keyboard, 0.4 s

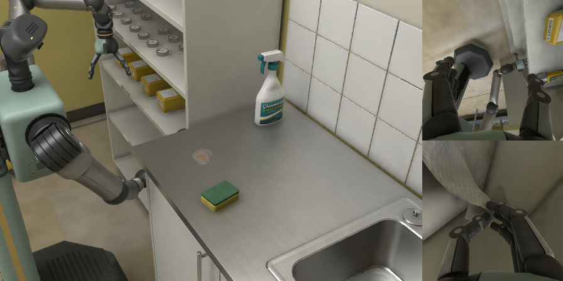R -65 1355 1653, 88 26 39, 4 -87 49, 4, tips 0 -13 145, 23 -2 145, 0 10 149, -23 0 145. L -407 934 1792, 2 99 -14, 100 -1 8, 126, tips 0 76 145, 23 -74 147, 0 -74 147, -23 -74 147. Camera 1875, 0 58 82, 100 0 0

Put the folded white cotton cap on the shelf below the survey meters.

R> d6 f7 s1 k1 q1 j1 x4
